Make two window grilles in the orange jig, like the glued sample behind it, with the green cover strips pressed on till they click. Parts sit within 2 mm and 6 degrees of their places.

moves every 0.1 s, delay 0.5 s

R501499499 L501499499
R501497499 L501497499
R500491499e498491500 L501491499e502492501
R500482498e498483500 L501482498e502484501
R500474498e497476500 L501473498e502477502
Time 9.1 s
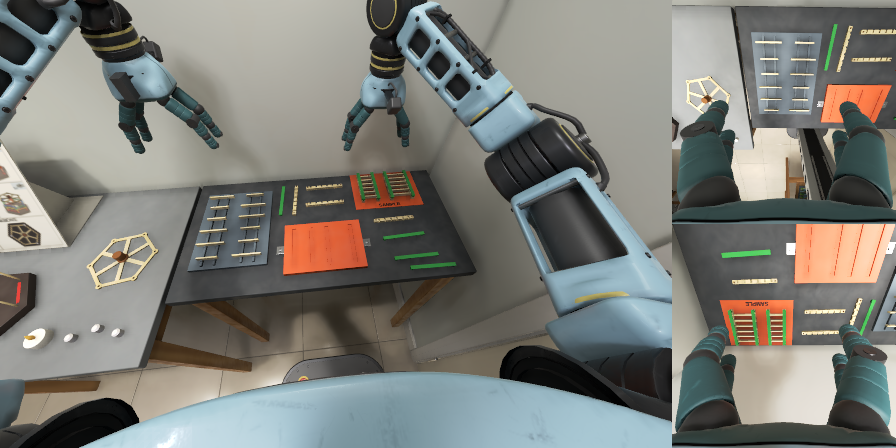C555 R523570362500600500401500489112t519434631i519566631m481566631r481434631e569545308 L426558343500600500599500510112t519566631i519434631m481434631r481566631e397535280 E494555

R501469498e497472500 L500469498e502472502
R501468498e498470500 L500468499e502470502
R501468499e498468500 L500468499e502469501
R501471499e498471500 L501471499e502471502
R501471499e498471500 L501471499e502471501
R501473498e498474500 L501473499e501474501
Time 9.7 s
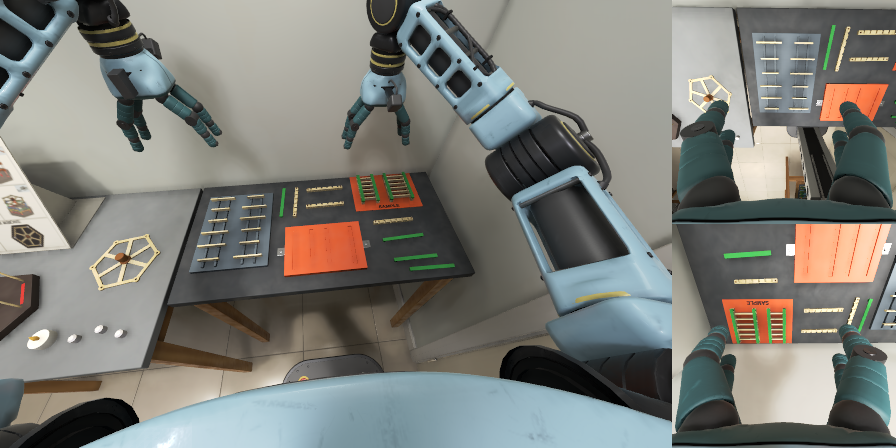C555 R523569362500600500401500489112t519434631i519566631m481566631r481434631e569544308 L426557343500600500599500510112t519566631i519434631m481434631r481566631e397534280 E494555

R501477498e500475500 L501477498e500475501
R501484498e499481499 L501484498e500482501
hold
R500497499
hold
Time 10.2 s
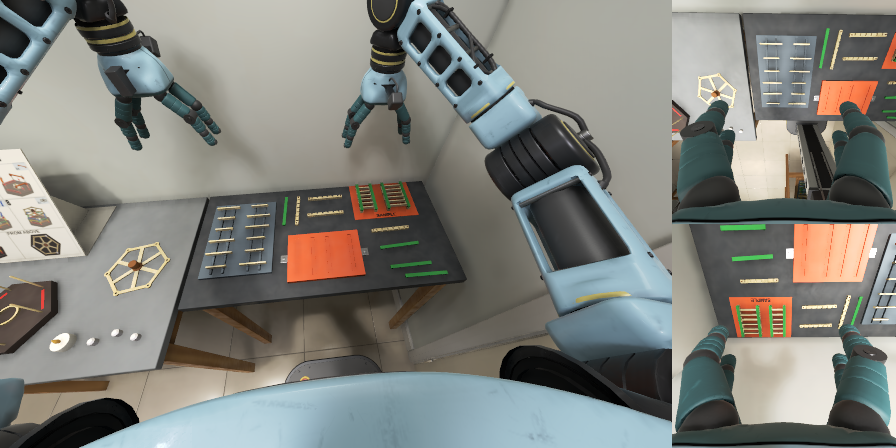C555 R523568362500600500401500489112t519434631i519566631m481566631r481434631e569544308 L426556343500600500599500510112t519566631i519434631m481434631r481566631e397534280 E494555

hold
hold
hold
B500501502
B501506510
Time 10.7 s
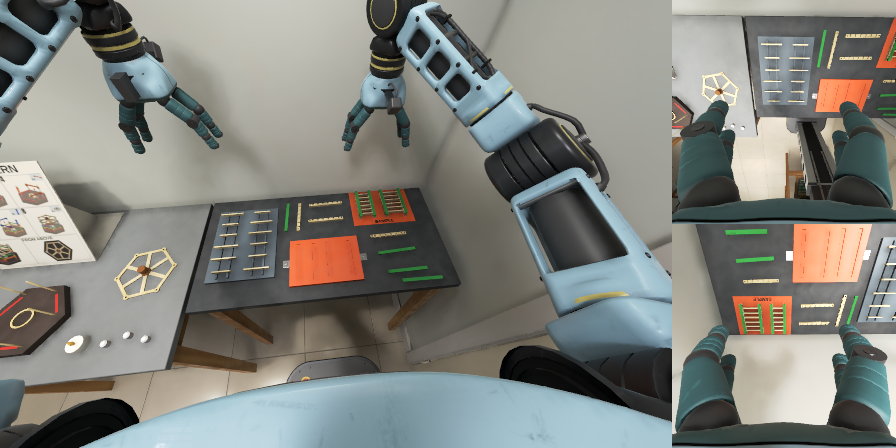C555 R523570362500600500401500489112t519434631i519566631m481566631r481434631e569545308 L426558343500600500599500510112t519566631i519434631m481434631r481566631e397535280 E494555

B502515523
B503524538
B504533551
B504540563
B505545571
B505548576
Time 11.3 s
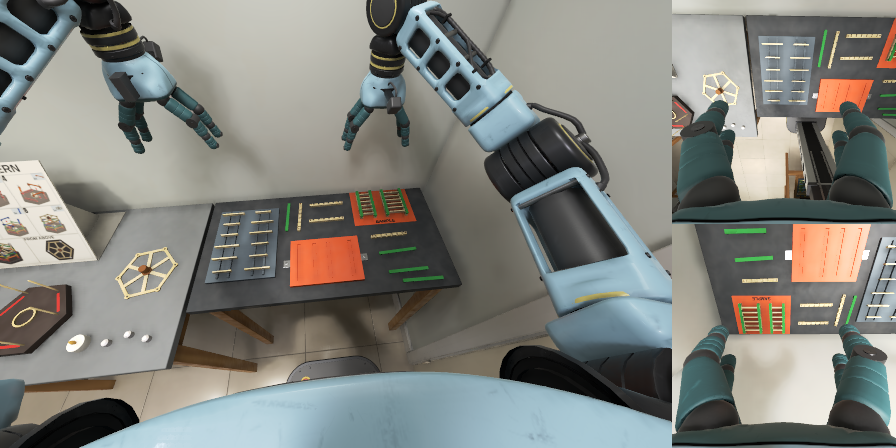C555 R522570362500600500401500489112t519434631i519566631m481566631r481434631e568545308 L426558343500600500599500510112t519566631i519434631m481434631r481566631e396535280 E494555

B505549578
B504549577
B504546572
B504541563
B503533553
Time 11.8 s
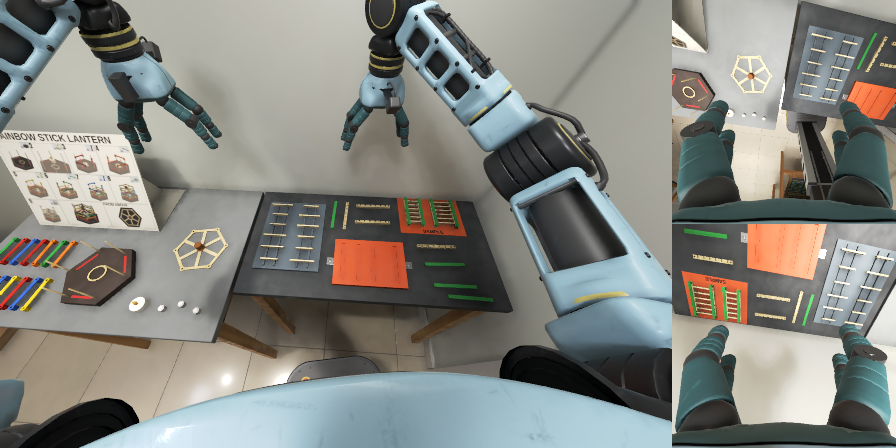C555 R522570362500600500401500489112t519434631i519566631m481566631r481434631e569545308 L426558343500600499599500510112t519566631i519434631m481434631r481566631e396535279 E494555

B503525540
B502516526
hold
hold
hold
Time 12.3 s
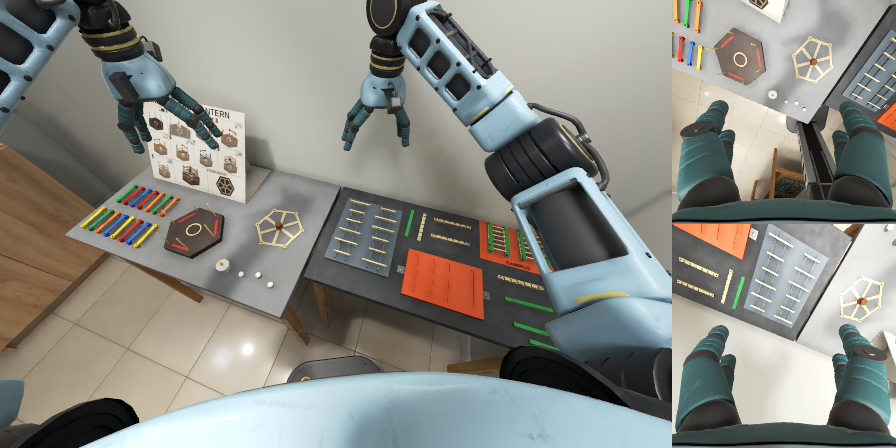C555 R523570362500600500401500489112t519434631i519566631m481566631r481434631e570545308 L426558343500600500599500510112t519566631i519434631m481434631r481566631e398535279 E494555

hold
hold
hold
E490501
E465502
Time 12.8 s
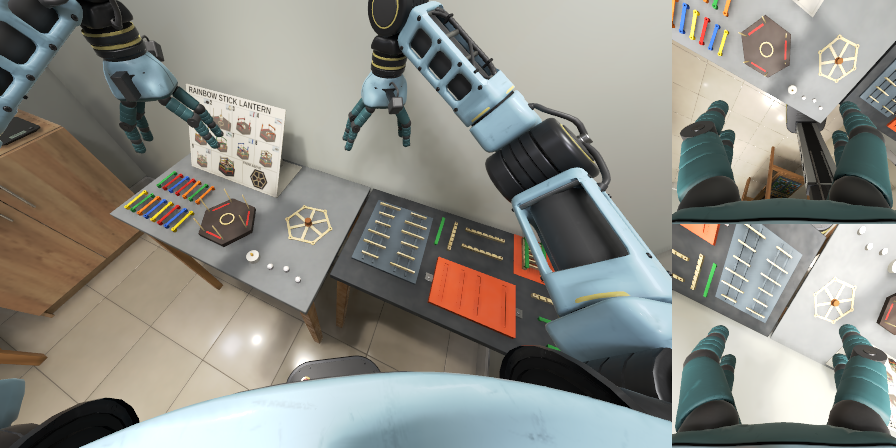C555 R523570362500600500401500489112t519434631i519566631m481566631r481434631e570545308 L427558343500600500599500510112t519566631i519434631m481434631r481566631e398535280 E494555

E431503
E399505
E380506
E379506
E399505
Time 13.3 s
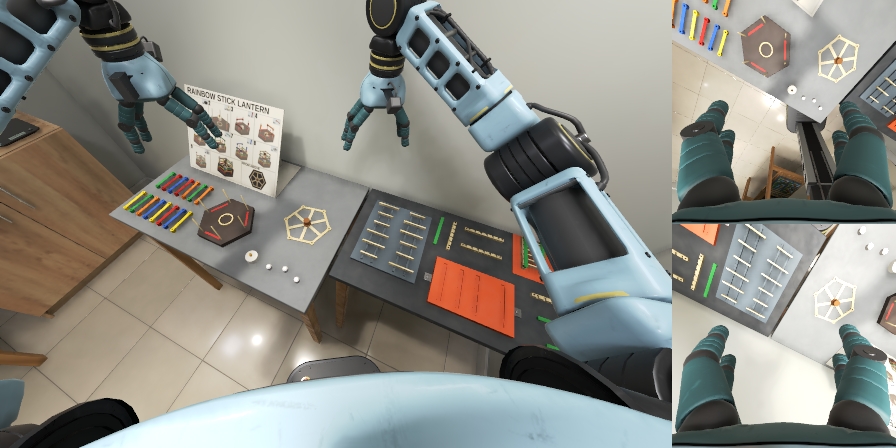C555 R522570362500600500401500489112t519434631i519566631m481566631r481434631e569545309 L425558343500600500599500511112t519566631i519434631m481434631r481566631e397535279 E494555

E433503
hold
hold
hold
hold
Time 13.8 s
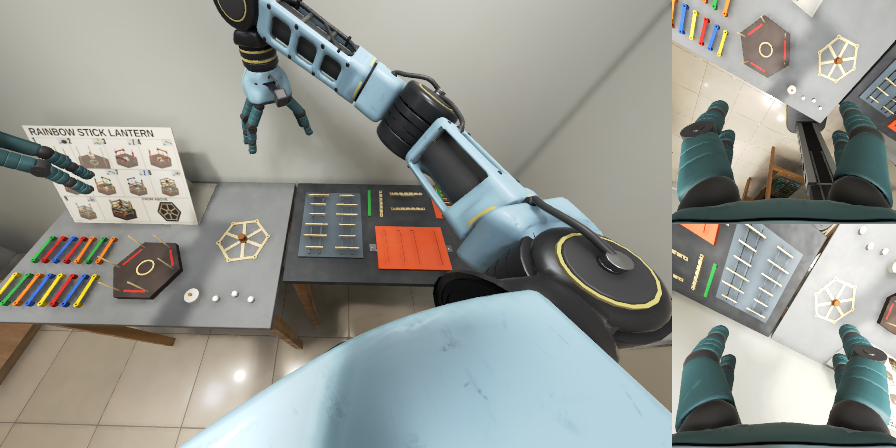C556 R460569358500600500416500445112t519434631i519566631m481566631r481434631e526545332 L382557297500600500584500555112t519566631i519434631m481434631r481566631e386534227 E467556

hold
hold
hold
hold
hold
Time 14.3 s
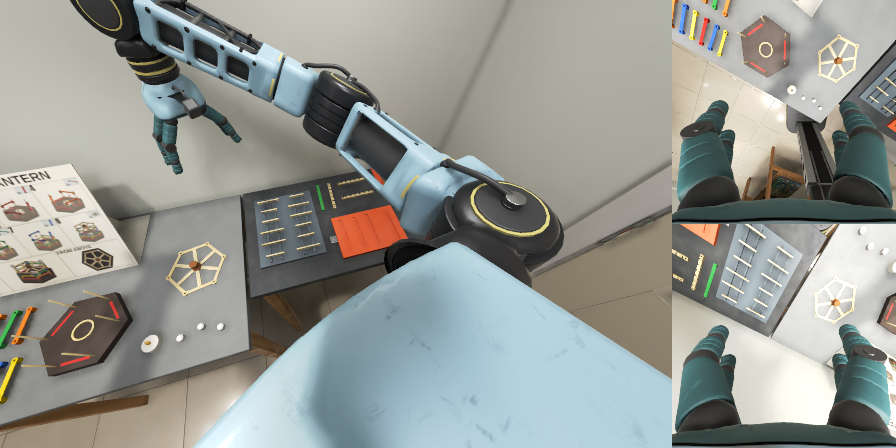C557 R431569346500600500431500427112t519434631i519566631m481566631r481434631e502545335 L370557268500600500569500573112t519566631i519434631m481434631r481566631e390534201 E453557

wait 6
R502500500
R503503502499502500500
R508511507498507501500
R515525516495516503500
R526541526492526504500
R540557536490537504500e548534519
R555569542488547503500
R571577544488556502500
R587580543489563500500
R600577538491567497500e600526499
R610569531493568494500
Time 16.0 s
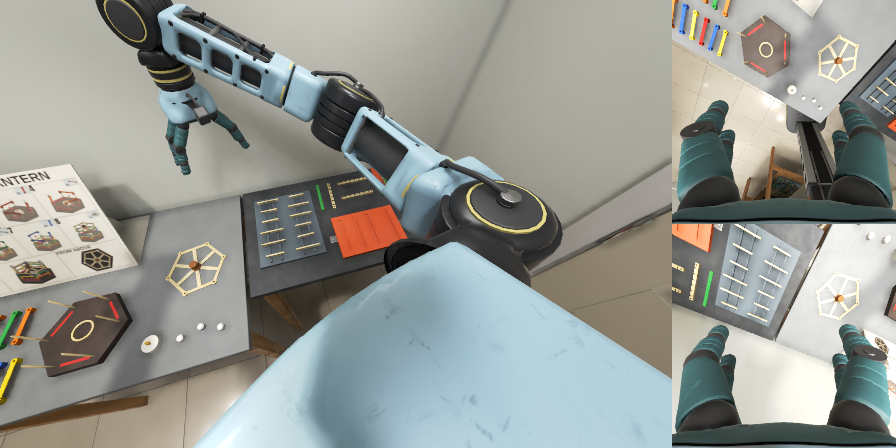C557 R435575350498600496423496437112t519434631i519566631m481566631r481434631e507549338 L370557268500600500569500573112t519566631i519434631m481434631r481566631e390534201 E453557

R615557522496567492500
R613543514499564490500
R605529506501558489500
R592516500502551489500
R576507495503542489500
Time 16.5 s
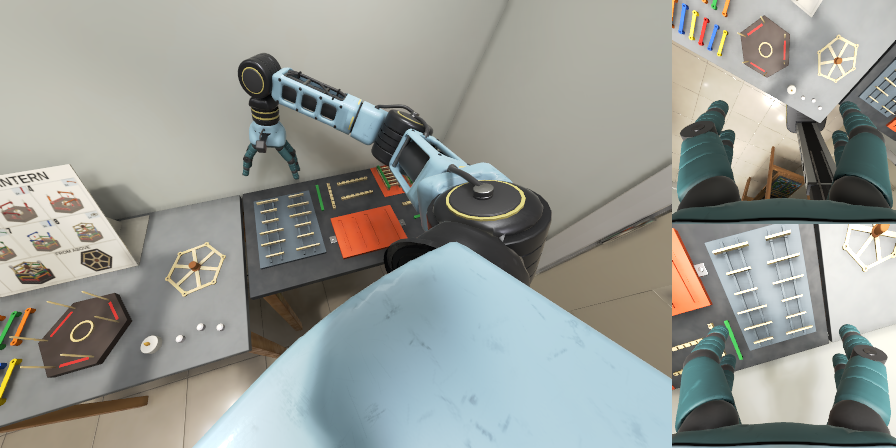C557 R461604366488598486401488507112t519434631i519566631m481566631r481434631e537564342 L370557268500600500569500573112t519566631i519434631m481434631r481566631e389534201 E453557

R559501493503534490500 L500500499
R543499492503525492500
R528498494502516494500
R516498496501509497500
hold
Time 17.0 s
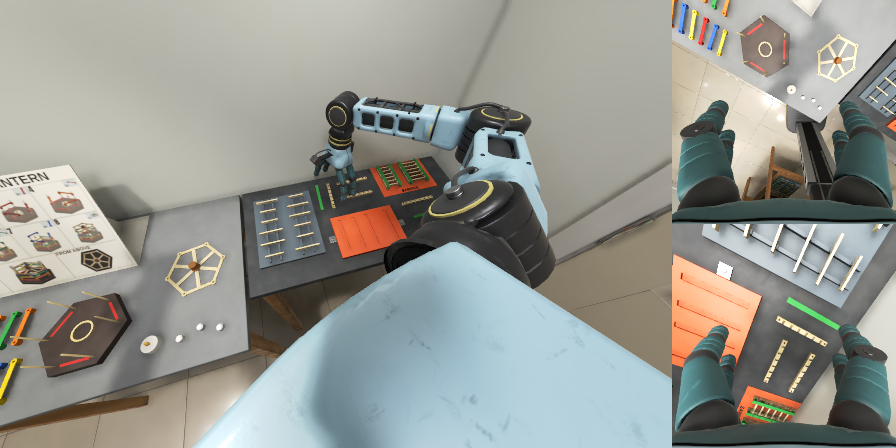C557 R503622372490599495439498579112t519434631i519566631m481566631r481434631e572556335 L370557268500600500569500573112t519566631i519434631m481434631r481566631e389534201 E453557

R503499498
hold
hold
hold
hold
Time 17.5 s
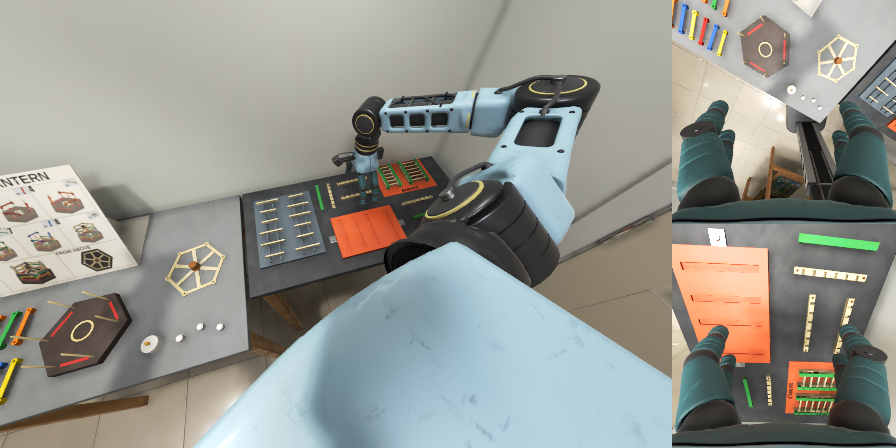C557 R521623370499600500469500595112t519434631i519566631m481566631r481434631e581543330 L370557269500600500569500573112t519566631i519434631m481434631r481566631e389534202 E453557

hold
R500499498
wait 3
R500502502t500509500i500491500m500491500r500509500
R499505505t500512500i500488500m500488500r500512500
R497508508t500511500i500489500m500489500r500511500
R497509510t500511499i500489499m500490499r500510499
R496512512t500511499i500489499m500489499r500511499
R495514514t500511494i500489496m500489496r500511496
R494517516t500514486i500488488m500488489r500512489
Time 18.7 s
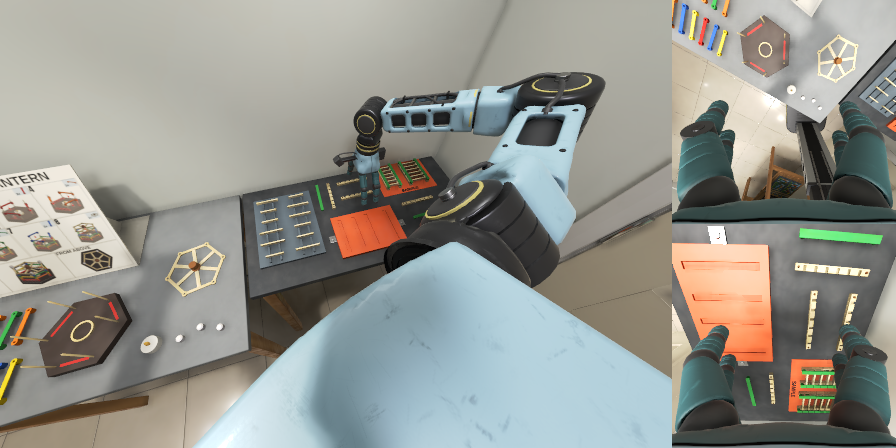C557 R521623370500600500470500596112t519436631i519564631m481564631r481436631e582543329 L370557269500600500569500573112t519566631i519434631m481434631r481566631e389534201 E453557

R494519517t500516483i500483483m500482483r500518483
R495522516t500513486i500485484m500485484r500515484
R496525516t500509490i500489488m500489488r500511488
R496533515t500508495i500491492m500492492r500508492
R496540515t500508498i500492496m500492496r500508496
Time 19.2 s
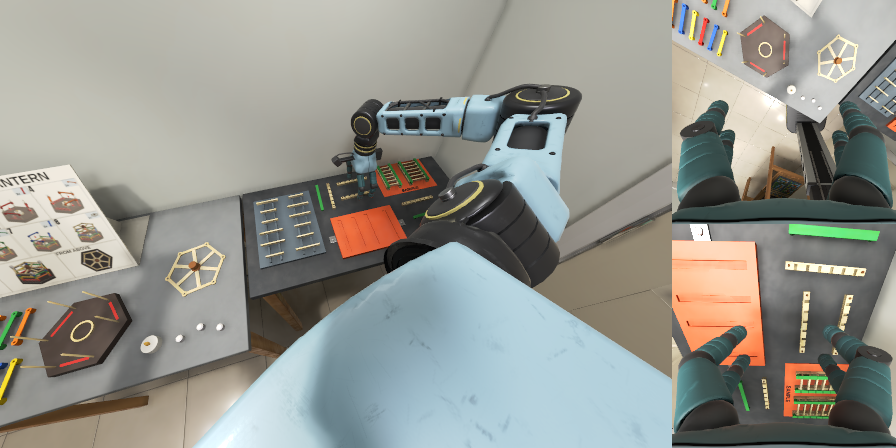C557 R520627374500600499470500595074t519456630i519546630m481546630r481454630e579548331 L370557269500600500569500573112t519566631i519434631m481434631r481566631e389534201 E453557

R496543510t500504499i500495498m500493498r500507498
R497541506t500503500i500495499m500498499r500502499
R499531502t500502499i500498499m500498499r500502499
R501521499t500504498i500495497m500496497r500504497
R501511498t500501499i500498499m500498499r500502499
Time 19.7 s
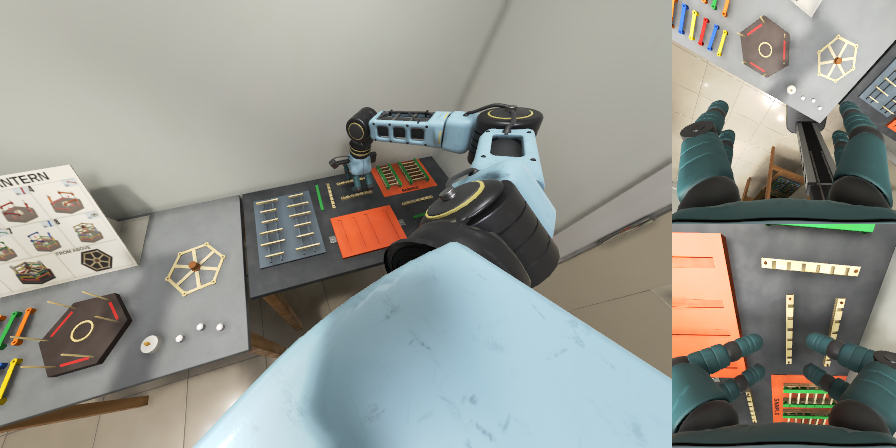C557 R518636381500600499470501596035t519475610i519526611m481527611r481473611e573558334 L370557269500600500569500573112t519566631i519434631m481434631r481566631e389534201 E453557

R501507498t500499500i500499500m500499500r500501500
Rt500499501i500501501m500500501r500500501
Rt500499501i500501501
hold
hold
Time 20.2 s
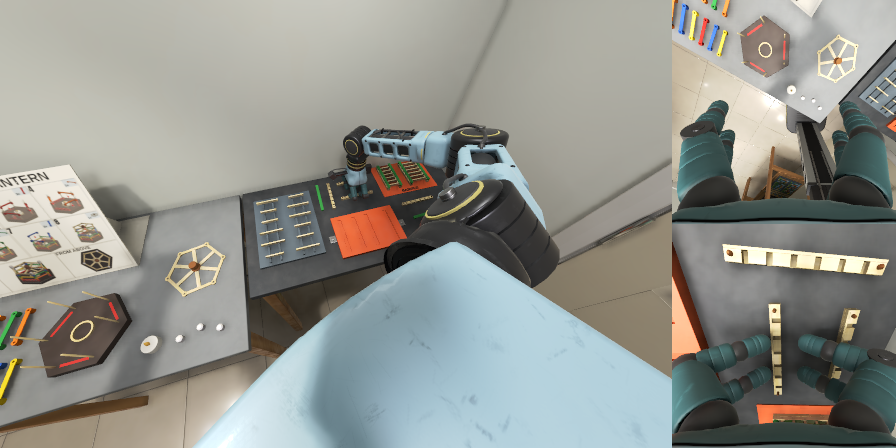C557 R517651384500600499470501596022t519481608i519520608m481520609r481480609e567567334 L370557269500600500569500573112t519566631i519434631m481434631r481566631e389534201 E453557

R502499495
R504499493
R504499493
hold
hold
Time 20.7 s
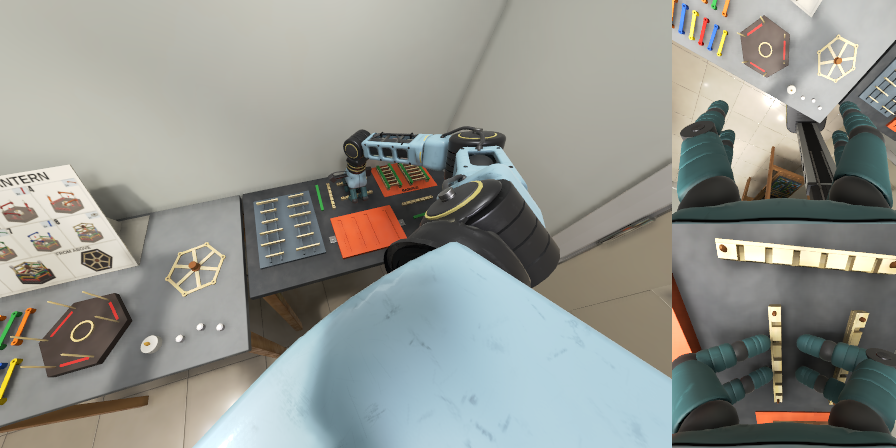C557 R517653384500600500470500596022t519481609i519519609m481519609r481481609e567567334 L370557269500600500569500573112t519566631i519434631m481434631r481566631e389534201 E453557

hold
hold
Rt500505500i500495500m500495500r500505500
hold
R500499500t500505500m500495500r500505500
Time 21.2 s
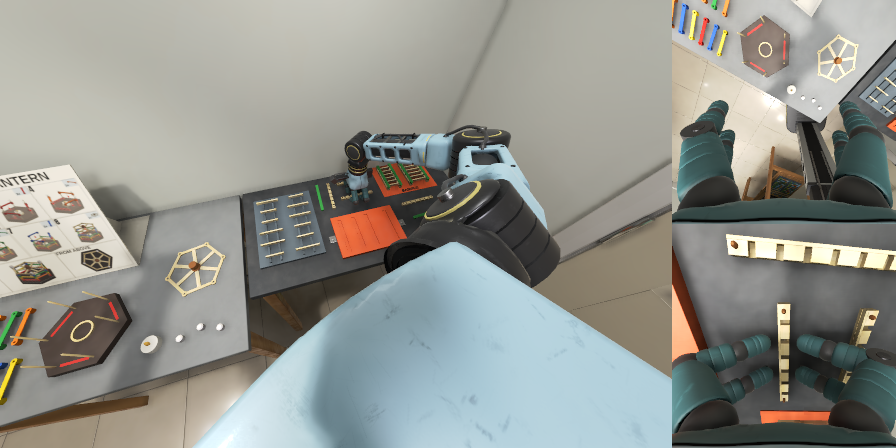C557 R518653383500600500470500596022t519481609i519519609m481519609r481481609e569566334 L370557269500600500569500573112t519566631i519434631m481434631r481566631e389534201 E453557

Rt500505500i500495500m500495500r500505500
Rt500505500i500495500m500495500r500505500
Rt500505500m500495500r500505500
Rt500505500i500495500m500495500r500505500
Rt500505500i500495500m500495500r500505500
Rt500500499i500499499m500499499r500501499
R500499499t500501498i500497497m500497497r500502497
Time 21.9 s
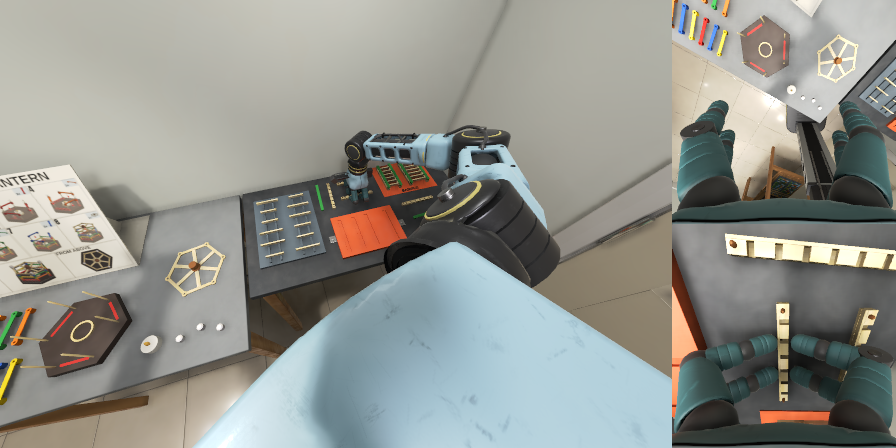C557 R518653383500600500470500596009t519488609i519513609m481513609r481487609e568566334 L370557269500600500569500573112t519566631i519434631m481434631r481566631e389534201 E453557

R500498499r500502497
R500496499t500503498i500496497m500495497r500504497
R500491498
R500483498r500504498
R500476493500494500500
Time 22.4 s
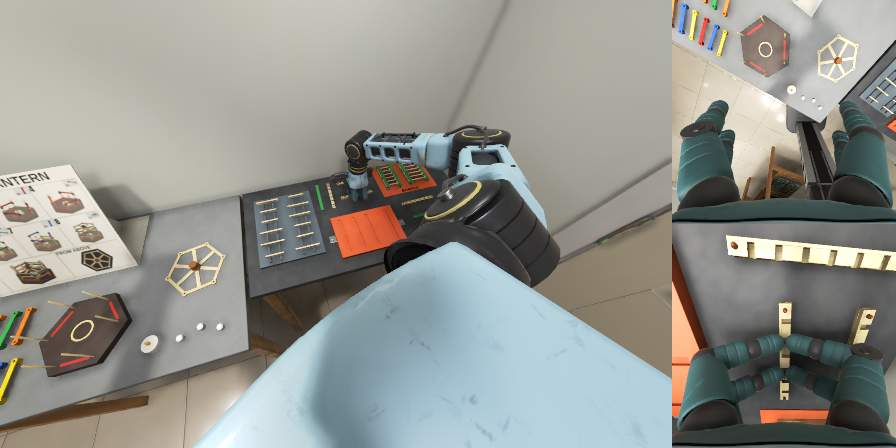C557 R518652383500600500470500596001t519492609i519509609m481509609r481492609e568566334 L370557269500600500569500573112t519566631i519434631m481434631r481566631e389534202 E453557

R500472484500481500500
R501473474500469500500
R502478465500460500500
R502485459500456500500
R502492456500455500500
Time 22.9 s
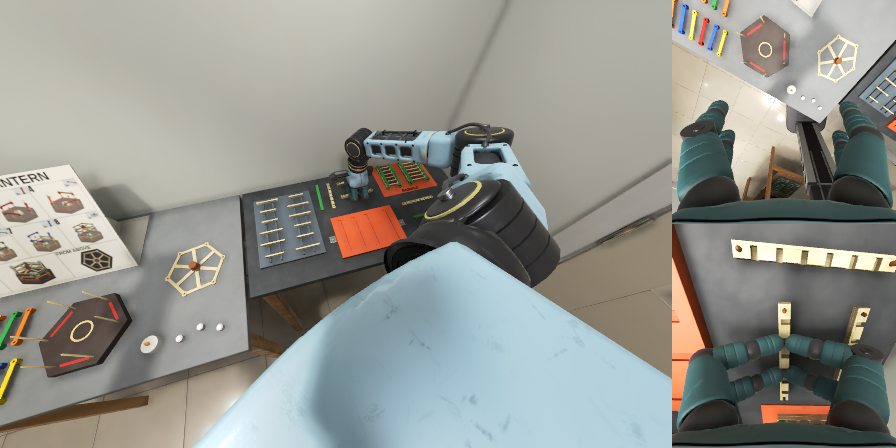C557 R518649383500600500470500595001t519492608i519509608m481509609r481492608e569565334 L370557269500600500569500573112t519566631i519434631m481434631r481566631e389534201 E453557

R502496455499454499500
R503498455499454499500
R503499455499454499500
R504501454499454500500
R503503455499454500500
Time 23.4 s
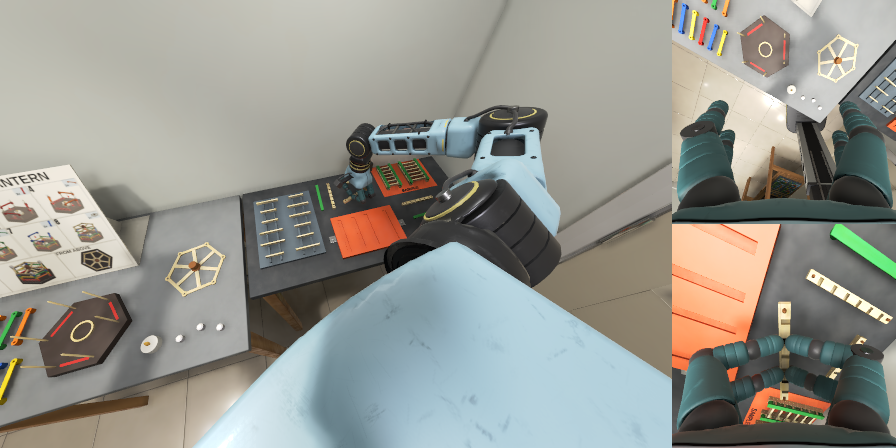C557 R518641372500600501433499574001t519492608i519509608m481509609r481492608e576556333 L370557269500600500569500573112t519566631i519434631m481434631r481566631e389534201 E453557

R503506455499454500500
R502510460499459500500
R501516466499468500500
R501518476499479500500
R501515486
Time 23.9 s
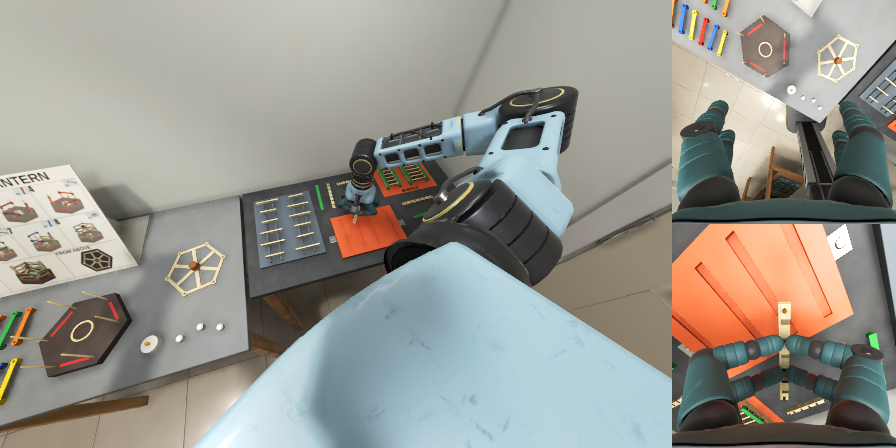C557 R519640356500600501402500521001t519492608i519509608m481509609r481492608e580548330 L370557269500600499569500573112t519566631i519434631m481434631r481566631e389534201 E453557

R501510494
R501506498
R501503499
hold
hold
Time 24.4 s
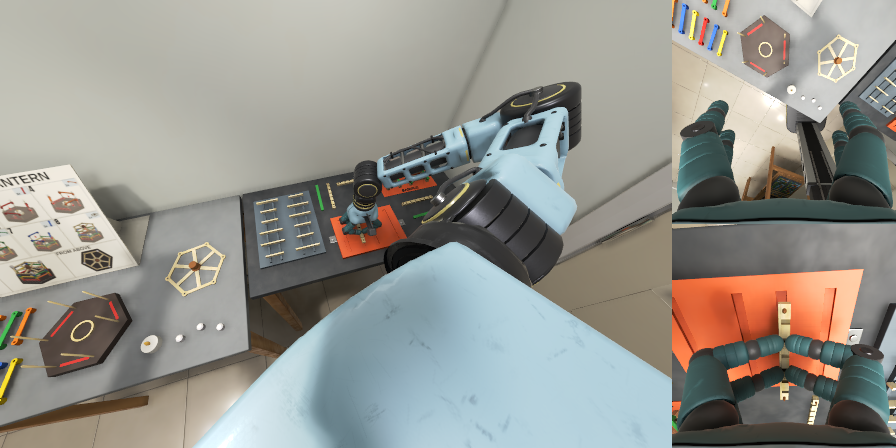C557 R519645342500600500403500475001t519492608i519509608m481509609r481492608e581547330 L370557269500600500569500573112t519566631i519434631m481434631r481566631e389534202 E453557

hold
R501501499500499500500
R501503498
R502505498
R502504498500499500500
R501503498
R501502499
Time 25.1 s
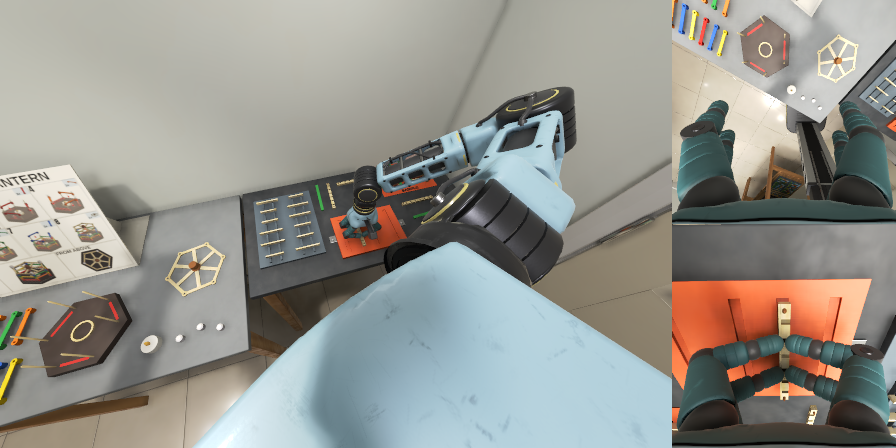C557 R519648342500600500404500473001t519492608i519509608m481509609r481492608e581548330 L370557269500600500569500573112t519566631i519434631m481434631r481566631e389534202 E453557

R500502499
hold
R500502499
hold
hold
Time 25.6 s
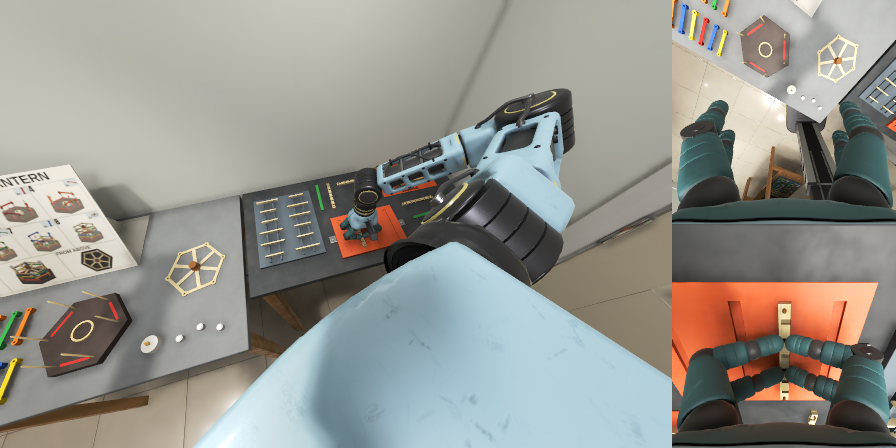C557 R519649341500600500404500472001t519492608i519509608m481509609r481492608e581549330 L370557269500600500569500573112t519566631i519434631m481434631r481566631e389534202 E453557

hold
hold
R501499499t500502499i500497499
R501498499t500501499i500499499m500498498r500502499
Rt500499500i500501500m500501500r500499500
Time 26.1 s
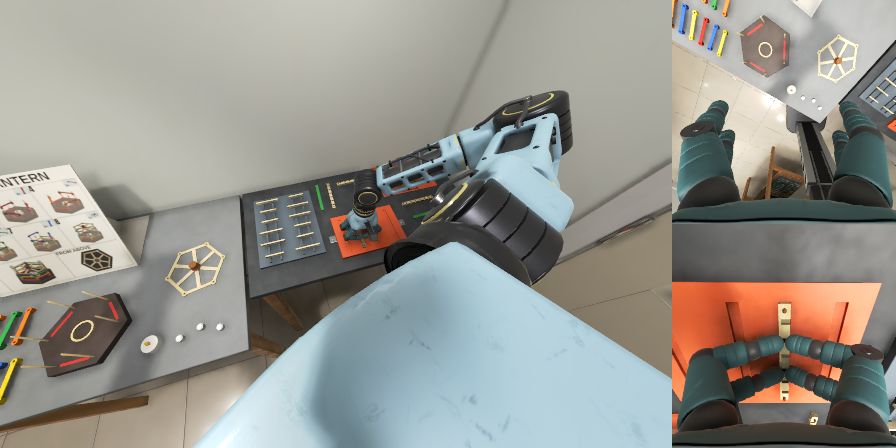C557 R519650341500600500404500472001t519492608i519509608m481509609r481492608e581550330 L370557269500600500569500573112t519566631i519434631m481434631r481566631e389534202 E453557

R500497500t500497500i500503500m500503500r500497500
R499490500t500495500i500505500m500505500r500495500
R498483504t500490500i500509500m500510500r500490500
R491477515500501500500
R484476529
R474480544500502500500r500497500
R467486556500503500500
R462494562501503500500e468545513
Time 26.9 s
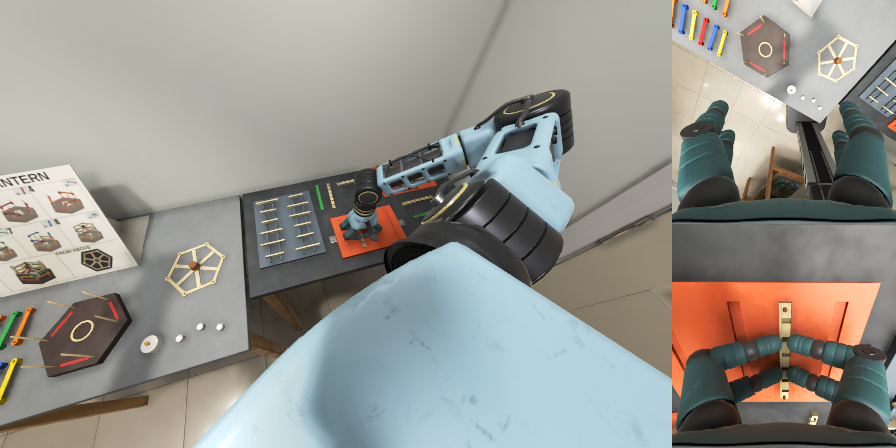C557 R519649341500600500404500472006t519490608i519511609m481511609r481490608e581549330 L370557269500600500569500573112t519566631i519434631m481434631r481566631e389534202 E453557

R461500564501503500500e458548514
R462507560501503500500
R466514553501503500500
R475521539
R484526524
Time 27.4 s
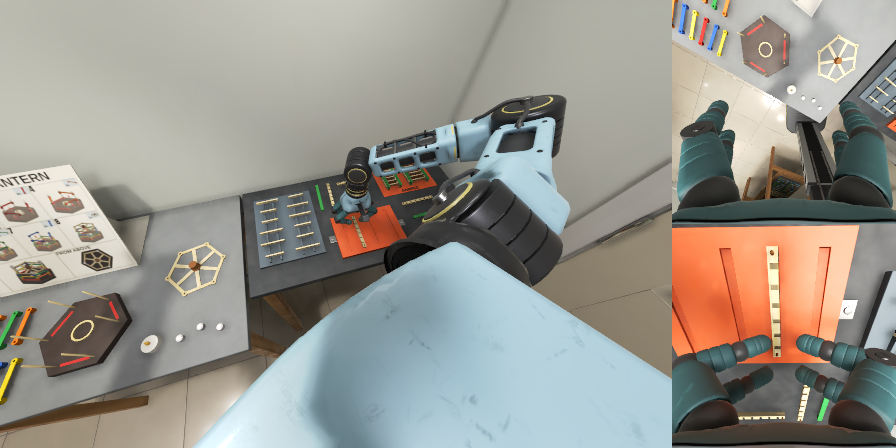C557 R513641353500600499404500473021t519481608i519519609m481519609r481481608e578553332 L370557269500600500569500573112t519566631i519434631m481434631r481566631e389534202 E453557

R492524512
R496519505
R498513502
R499508500
hold
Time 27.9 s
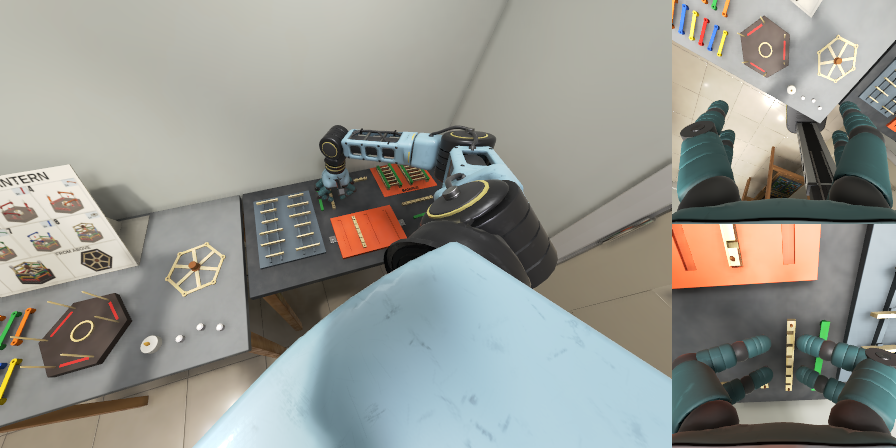C557 R499644376500600498403499477021t519481608i519519609m481519609r481481608e562569336 L370557269500600500569500573112t519566631i519434631m481434631r481566631e389534201 E453557

hold
hold
R501500499
hold
hold
